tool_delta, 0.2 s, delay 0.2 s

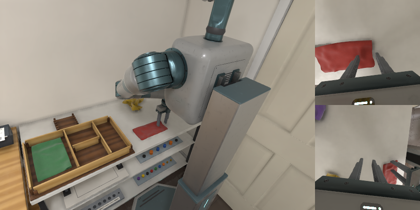R 138 747 1223, 3 97 -26, 29 -25 -92, 34. L 136 838 1003, -3 100 -2, 80 4 60, 61. Base. Camera 855, 7 56 83, 99 -12 0

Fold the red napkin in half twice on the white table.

R500500500 L500500510499500500500 B500500500
